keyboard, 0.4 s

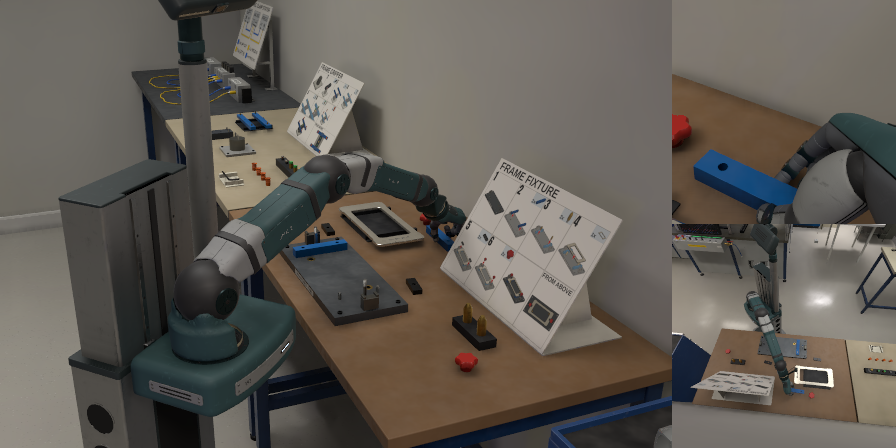R 275 789 1851, -14 89 44, 95 0 30, 10, tips 15 29 124, 15 64 125, 7 44 73. Base. Camera 807, 0 38 93, 100 0 0

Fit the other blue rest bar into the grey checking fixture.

> d1 r3 s1 x10 thumb 2 15 -6 index 3 -14 -6 middle 0 0 -4
